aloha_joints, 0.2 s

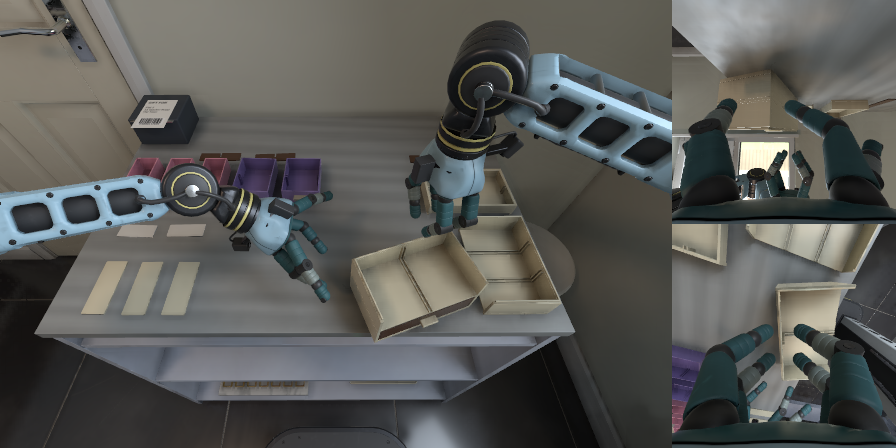R joints 85 45 -75 113 -89 102 49, 425 -145 158, -1 0 -100, -95 -31 1, 20, tips 19 -18 131, 19 18 131, -19 18 131, -19 -18 131. L joints 82 54 -99 115 -63 36 40, 412 16 93, -1 -78 -62, 100 -1 0, 50, tips 19 8 131, 19 -58 134, -19 -94 113, -19 93 114. Torso joints 630. Base. Head 0 53. Camera 128 0 532, 60 0 -80, 0 -100 0
[1.424, 0.938, -1.720, 2.011, -1.106, 0.634, 0.691, 0.45, 0.019, 0.008, 0.131, 0.019, -0.058, 0.134, -0.019, -0.094, 0.113, -0.019, 0.093, 0.114, 1.480, 0.779, -1.308, 1.964, -1.547, 1.783, 0.861, 0.18, 0.019, -0.018, 0.131, 0.019, 0.018, 0.131, -0.019, 0.018, 0.131, -0.019, -0.018, 0.131, 0.630, 0.000, 0.000, 0.000, -0.001, 0.920]

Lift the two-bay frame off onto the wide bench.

[1.423, 0.938, -1.719, 2.011, -1.106, 0.633, 0.690, 0.45, 0.019, 0.009, 0.132, 0.019, -0.058, 0.134, -0.019, -0.094, 0.113, -0.019, 0.094, 0.113, 1.474, 0.652, -1.329, 1.951, -1.564, 1.765, 0.944, 0.18, 0.019, -0.019, 0.131, 0.019, 0.018, 0.132, -0.019, 0.019, 0.131, -0.019, -0.018, 0.131, 0.630, 0.000, 0.000, 0.000, -0.002, 0.920]
